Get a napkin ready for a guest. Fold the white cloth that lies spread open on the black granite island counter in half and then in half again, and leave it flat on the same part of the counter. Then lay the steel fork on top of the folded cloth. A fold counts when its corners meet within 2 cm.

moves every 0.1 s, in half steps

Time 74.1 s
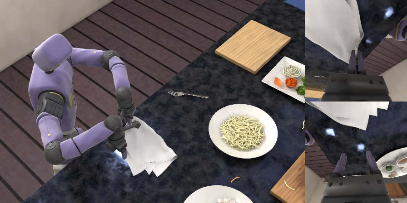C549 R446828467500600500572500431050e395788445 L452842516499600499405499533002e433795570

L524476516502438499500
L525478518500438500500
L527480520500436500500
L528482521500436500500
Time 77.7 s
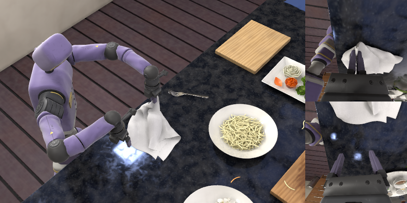C549 R447833487505598518588504453063e398786446 L479848550500600501572500431002e434798586

R501530598525464490500
R500532594522466489500
R499536589522470489504
R498538579521476491500
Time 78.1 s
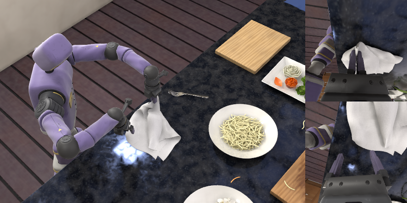C549 R448841507506594535597503476067e406787450 L479848550500600501572500431002e434798585

R499536568516480492500
R499532555513482494500e536502525
R497526544509488495500e531504521
R498512525505494496500e519506513
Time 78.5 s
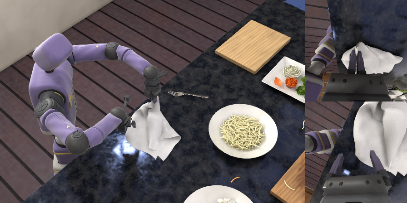C549 R448847517505590542599500487067e413788454 L479847550500600501572500431002e434798585

hold
hold
hold
R497522503
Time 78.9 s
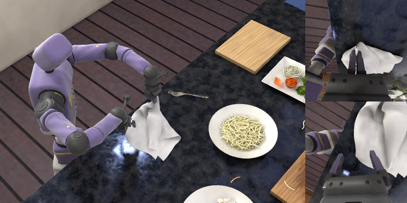C549 R448848518505590543599500488067e413788454 L479847550500600501572500431002e434798585

R497544503
R497550503
R497546500
R497536500
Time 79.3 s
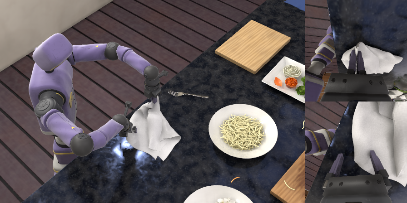C549 R449859517505590543599500488067e416793456 L479848550500600501572500431002e434798585

R496528501500500500485
R498516501
R502504499500500500471
R500500497
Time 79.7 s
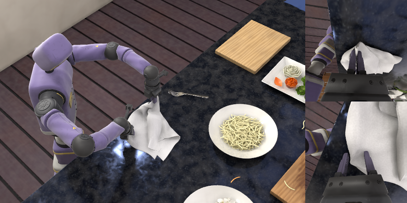C549 R449862517505590543599500488036e416794456 L479848550500600501572500431002e434798585

R500500497500500500482
R502500496
R502500496500500500490
R502500496498500501490
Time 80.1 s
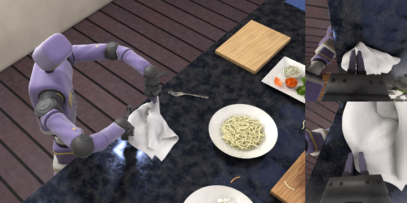C549 R450862516505590544599500488012e416795456 L479848550500600501572500431002e434798585

R503500497498500501493
R502500499499500498494
R502500499
R502500499
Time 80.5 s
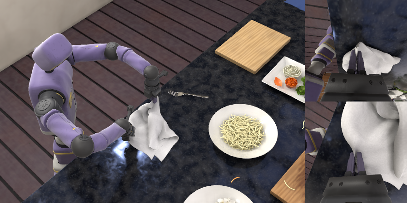C549 R451862515505590543599500488006e416795456 L479848550500600501572500431002e434798585

hold
R496500501500500500490
hold
hold
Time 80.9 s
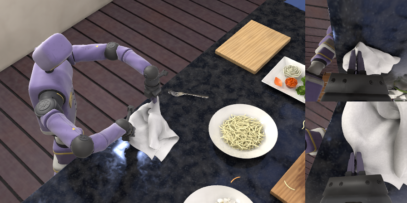C549 R451862515505590543599500488004e416795455 L479848550500600501572500431002e434798585

hold
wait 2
R497498500 L495496504499500498500
R495480494499502498500 L496480501496500495500
R492456484498506494500 L499462498492498491500
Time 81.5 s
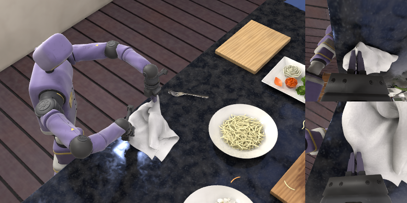C549 R451859513507590543599499487004e415794454 L479845550503600498572497431002e434797587

R490438472498508491500 L501448494489498486500
R491428464498508488500 L502438490486498483500
R494424458498508488500 L507434486483496480500e495468512
R496424454498510488500 L512434483482496478500
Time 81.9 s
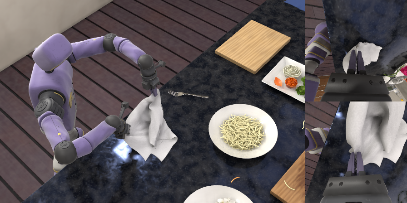C549 R450843504518589541597490480004e403792447 L481831547516598488572480434002e433791592

R500426450497512487500 L512434480481498477500
R505430447496512485500 L514432476481498477500
R507432442497512484500 L516432469478496477500
R507434440497512484500 L518434462478496477500
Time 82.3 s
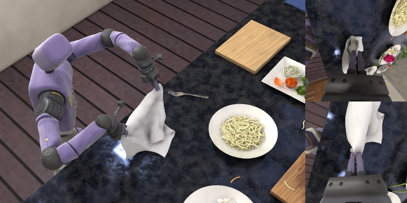C549 R451828492532587538593478471004e391794443 L485816540533591474568458440002e432786594

R509438436497512484500 L518436456480498475500
R511442431497512484500 L520436452480496473500
R511446431497514484500 L522442451477496472500
R514450432496514483500 L522450448477496472500
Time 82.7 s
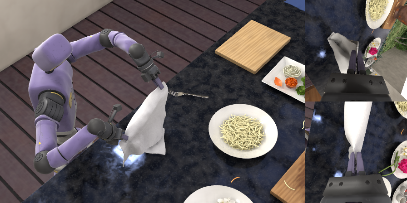C549 R454815476546583533587467463004e384797441 L490803529551577461559436451002e431782590

R514456432496514483500 L522456445477496472500e503494469
R514460432497514484500 L524462444477496472500e502496467
R515466433497514484500 L523466442479496471500
R517470436496514483500 L523470442480496473500
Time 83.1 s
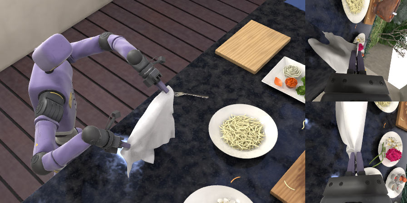C549 R458807461558577526578456455004e381798441 L496795515566558452545418464002e432781583

R517476442496512485500 L521476447480496475500
R516480450497510487500 L517482452482496478500
R512486461498508488500 L512488461486498483500
R507490471498508491500 L510492471489498486500
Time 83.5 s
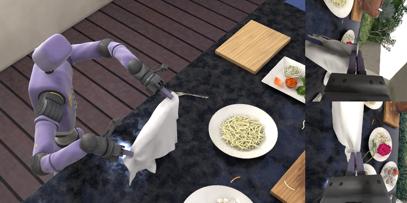C549 R461804450567571521570449451004e381798441 L500791503573542446534409475002e432783575

R503494485 L504496486
L498500501499498496500
hold
hold
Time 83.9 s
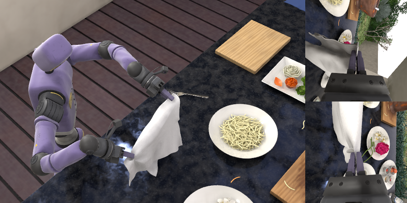C549 R462804448568571520569447450004e381798441 L500791502575539446531408477002e432784573

hold
hold
R497498503
hold
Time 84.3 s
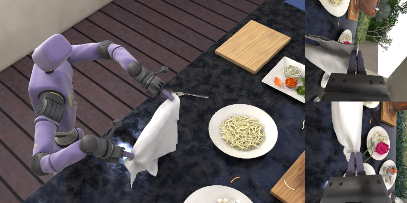C549 R462804448568571520569447450004e381798441 L500791502575539446531408477002e432784573

hold
hold
hold
hold
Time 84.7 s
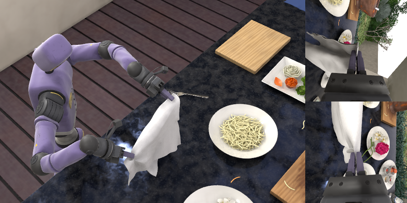C549 R462804448568571520569447450004e381798441 L500791502575539446531408477002e432784573

hold
hold
hold
hold
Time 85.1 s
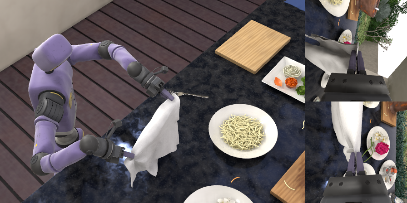C549 R462804448568571520569447450004e381798441 L500791502575539446531408477002e432784573

hold
hold
hold
hold
hold
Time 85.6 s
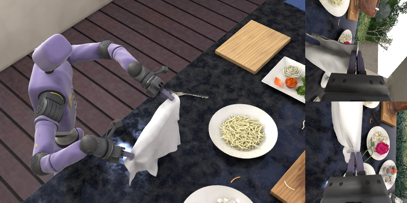C549 R462804448568571520569447450004e381798441 L500791502575539446531408477002e432784573

hold
hold
hold
hold
hold
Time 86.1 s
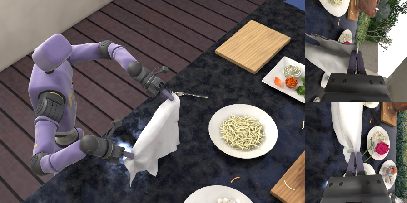C549 R462804448568571520569447450004e381798441 L500791502575539446531408477002e432784573

hold
hold
hold
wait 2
R486478514501500502500 L486498517504498505500
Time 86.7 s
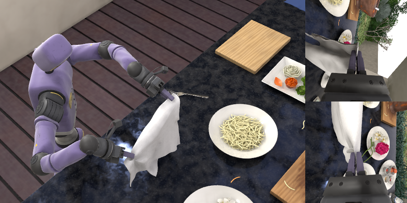C549 R462803449568571520569448450004e381798441 L500791502574540446532408477002e432784573

R472456526504500505500 L473496527508498509500
R461442537508498506500 L462496536509500514500
R454434545510498510500 L455496543511500517500e496478532
R448432550510498510500 L449498545514500520500e493474532
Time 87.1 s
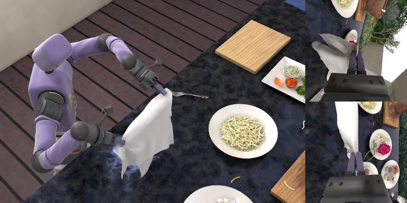C549 R453790456564573525572454448004e382795441 L492789510570551449541414470002e431780580

R445436553510498510500 L446498547515500521500
R442444556512498511500 L443500550516500523500
R438450559512498511500 L438504554519498523500
R434456562512498511500 L435504556520498525500
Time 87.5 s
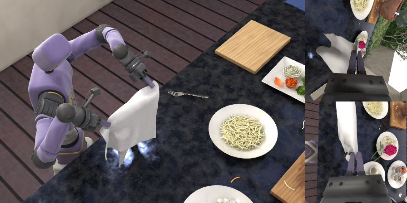C549 R441778468558575531575464445004e384790442 L480790520561567457554425461002e429775589

R431462565512496511500 L432504559520500527500
R429466564510496510500 L432506562520500527500
R429470564510498510500 L432508562520500527500
R429476564510498510500 L432508562520500527500e483484527
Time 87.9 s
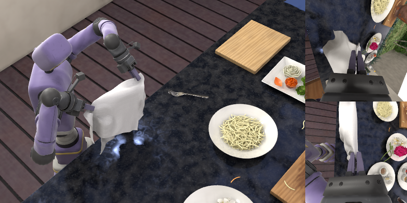C549 R426771482553576538578474443004e385785443 L465790532546582467566443452002e426772597

R430480563510498510500 L433506560520498527500
R437484555509498508500 L440506553518498524500
R446490547508498506500e508484506 L447504546515500521500
R458494537e509488505 L460504536514500517500
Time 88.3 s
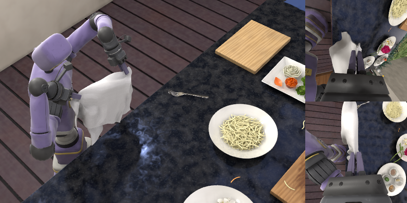C549 R414769493549576543579481442004e386780444 L453791543532592476574460446002e422770603

R469496528504500505500 L472504529510500512500
R480498517 L483504520506500508500
hold
hold
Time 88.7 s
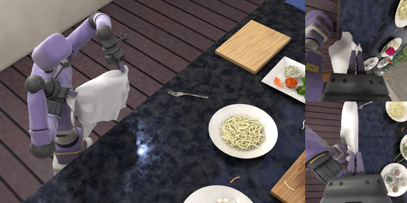C549 R411769496548576544580483442004e386779445 L450791545528594479576465445002e421769604

hold
hold
hold
hold
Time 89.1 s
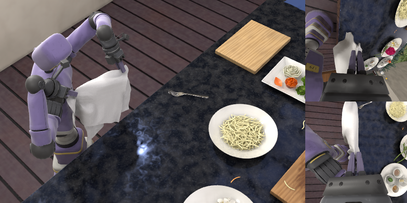C549 R411769496548576544580483442004e386779445 L450791545528594479576465445002e421769604

hold
hold
hold
hold
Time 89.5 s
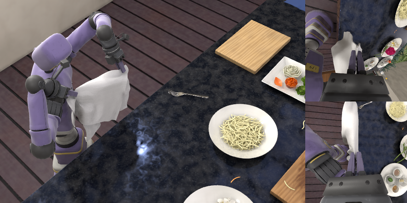C549 R411769496548576544580483442004e386779445 L450791545528594479576465445002e421769604

hold
hold
hold
hold
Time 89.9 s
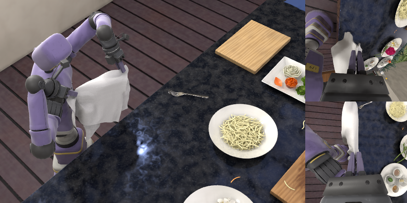C549 R411769496548576544580483442004e386779445 L450791545528594479576465445002e421769604

hold
hold
hold
hold
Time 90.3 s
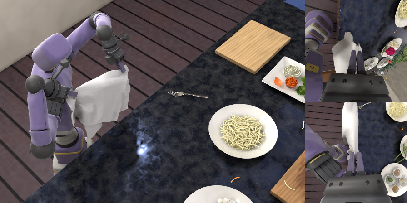C549 R411769496548576544580483442004e386779445 L450791545528594479576465445002e421769604

hold
hold
hold
hold
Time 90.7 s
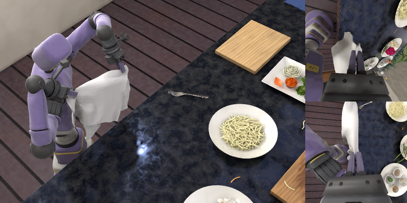C549 R411769496548576544580483442004e386779445 L450791545528594479576465445002e421769604

hold
hold
hold
hold
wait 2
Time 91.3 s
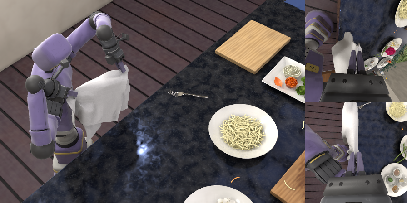C549 R411769496548576544580483442004e386779445 L450791545528594479576465445002e421769604

hold
hold
hold
hold
R497522500 L500518503502498499500
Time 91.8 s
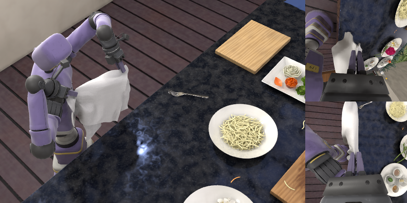C549 R411769496548576544580483442004e386779445 L450792545528594479576465445002e421769604

R500550497498500501500 L501536502
R507568489497500503500 L507550499497500497500
R515574480497500503500 L515558493496500495500
R529568469494500502500 L530558483496500493500
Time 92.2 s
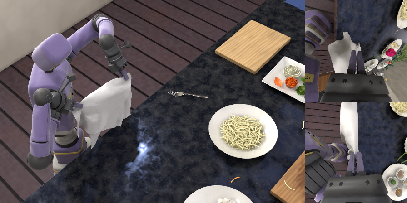C549 R415785492547577543580483442004e381791441 L453803543531592478575462446002e424774606

R541558458493502504500 L542554473494500489500
R550548454491502502500 L550548466493500488500
R551544452490502500500 L552544465493498488500
R548550455493502501500 L547542469491498486500
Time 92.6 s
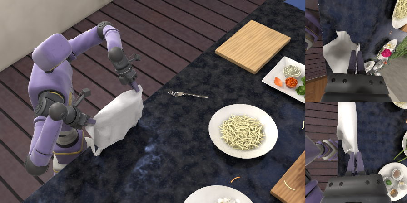C549 R426796481546580538580481443004e376799441 L465813534538588472572453449002e428780601

R545558457494502499500 L541542474491500486500
R545562460494502499500 L538542477493500488500
R543562462493502501500e496516501 L536540478493500488500e512524480
R546562462493502501500 L537540479493500488500
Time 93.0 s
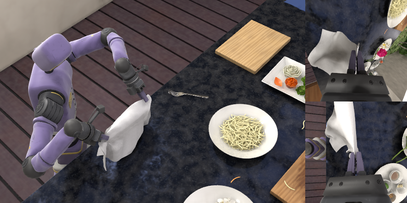C549 R437810472546582535580480443004e372803441 L473822528546583467567444451002e431786597

R548560463493502501500 L537538479493498488500
R546562462493502501500 L535538479493498488500
R545562463494502499500 L533538480493500488500
R546562465494502499500 L532536479493500488500
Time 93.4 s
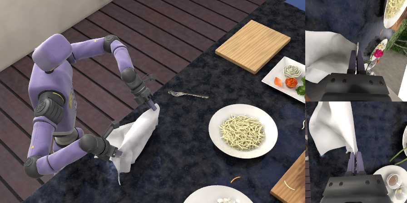C549 R449824464545583532579478443004e374803441 L482830522552576462562435455002e433793592

R546564465493502501500 L533536480493500488500
R546564465493502501500 L533534480493500488500
R547564466493502501500 L532534482493498488500
R547564466493502501500 L532534482493498488500
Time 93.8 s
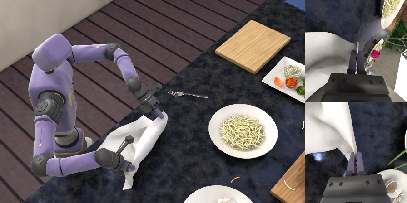C549 R460839455544585528579477444004e381800441 L490838516559569458556428460002e434800587

R546562465493502501500 L533532483493500488500
R546560465493504501500 L533530483494500489500
R547560466e572492515 L533528483494498489500
R544554466494502499500e573494523 L530526486494498489500
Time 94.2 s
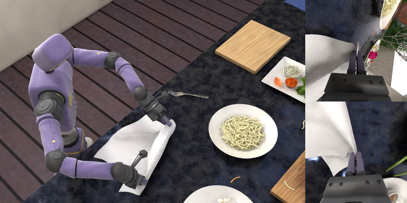C549 R471852448544586525579476443004e394798443 L498844511563562454551422464002e434806579

R540546470492502499500 L524522488495498491500
R531538477 L519518492496498493500
R522528482 L515514496498500494500
R510516490 L505506503
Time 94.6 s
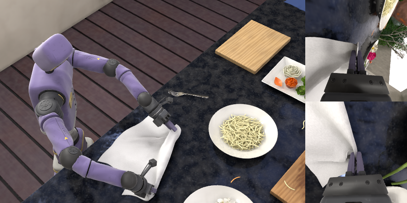C549 R479860443544587523579475444004e405800448 L502848507566558451547418466002e433810572

L498500510500498497500
R494498499
L495500509
hold
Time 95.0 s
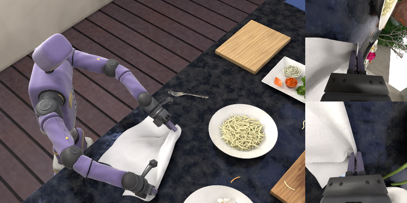C549 R479860442545587523579474444004e406801448 L502848507566557451546418467002e433810571

hold
R494500502498502501514
R495498504498502501523
R497494500
R498490494497500500529
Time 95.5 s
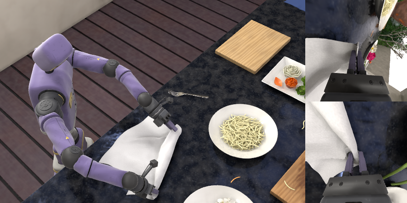C549 R479860442544587522578475443020e406801449 L503848508567557452546418467002e433810572

R493480495
R486468493500500500518
R472452492
R461440493500500503513
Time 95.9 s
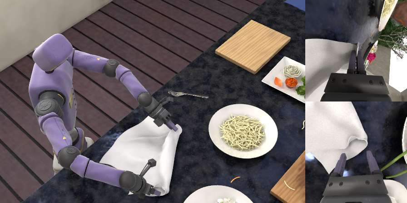C549 R477853440544587522578474444052e403798447 L503848508567557452546418466002e433810572

R466450510507500512500
R480470527514500520504
R491484533515500521500
R493492532514500520503
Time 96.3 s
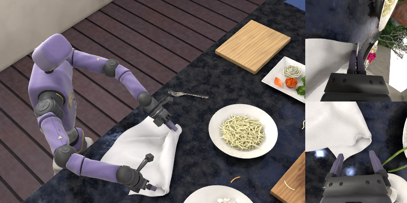C549 R473846443534589529580488442066e403796447 L503848508567557452546418466002e433811572

R492494528511500517500
R491496523510500512500
hold
hold
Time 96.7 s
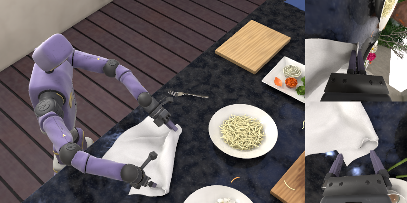C549 R472846447526590536581500441068e406795448 L503848508567557452546418466002e433811572

hold
hold
hold
R494496508
hold
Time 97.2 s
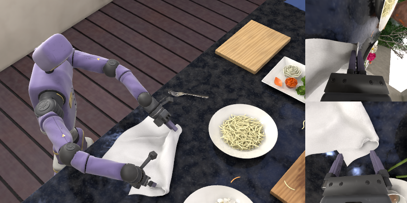C549 R472846447526590535581500441068e406795448 L503848508567557452546418466002e433811572

hold
R495498504
hold
R495500507498500501500
R496510517497506503500
R497522531497512503500
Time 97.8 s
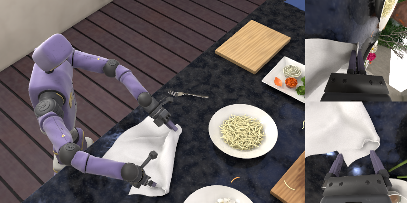C549 R472847448525591534580500440068e405795448 L503848508567557452546418466002e433811572

R500532534497514503500
R504538527497514503500
R513540513498510501500
R520536496
